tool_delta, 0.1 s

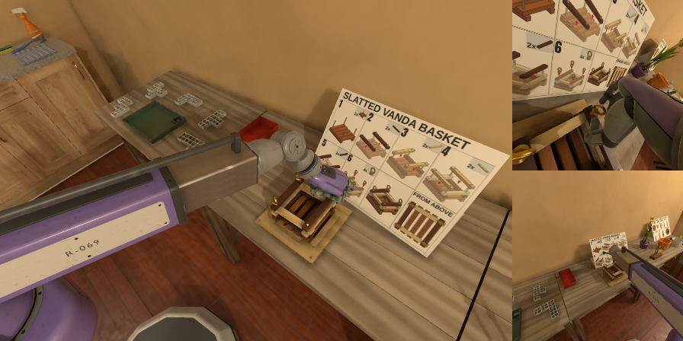R 123 605 438, -1 100 -1, 99 1 -15, 15, tips 16 24 104, 17 72 105, 6 36 84, -9 31 75, -18 32 66. Base. Camera 1485, -10 73 68, 99 14 0

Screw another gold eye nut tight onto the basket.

R500502499499500446501t500499500i500501500m500500502r500501502l500501502 B500500500
